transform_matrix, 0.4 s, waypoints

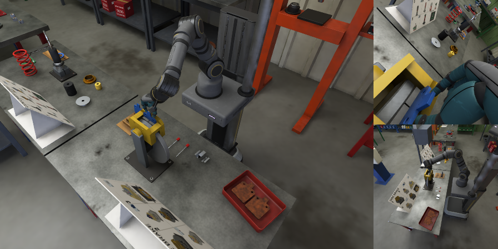R 476 2 296, 0 0 -100, -1 -100 0, 21, tips 13 16 104, 13 62 105, 5 37 59. Base. Camera 904 569 987, -51 -44 -74, -65 76 0
matrix: 1.000 -0.008 -0.003 0.476 -0.008 -1.000 -0.003 0.002 -0.003 0.003 -1.000 0.296; gripper: 0.021; thumb: 0.013 0.016 0.104; index: 0.013 0.062 0.105; middle: 0.005 0.037 0.059
base: 0.000 0.000 0.000

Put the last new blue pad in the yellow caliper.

matrix: 1.000 -0.008 -0.003 0.460 -0.008 -1.000 -0.003 -0.031 -0.003 0.003 -1.000 0.331; gripper: 0.020; middle: 0.005 0.037 0.062
